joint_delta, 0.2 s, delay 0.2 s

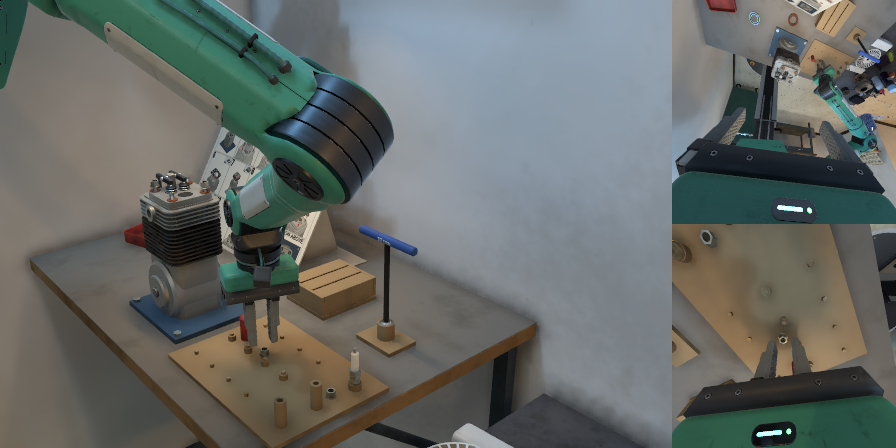R joints 26 58 -77 109 41 -63 2, 352 -311 36, 0 0 -100, -84 55 0, 21. L joints 112 -3 -119 50 -27 103 -135, 603 -61 558, -55 -7 -83, -1 -100 9, 110. Torso joints 821. Base. Camera -347 -987 610, 74 56 -38, 60 -80 -1

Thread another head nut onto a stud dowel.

R493485498468494516494500 B500500500
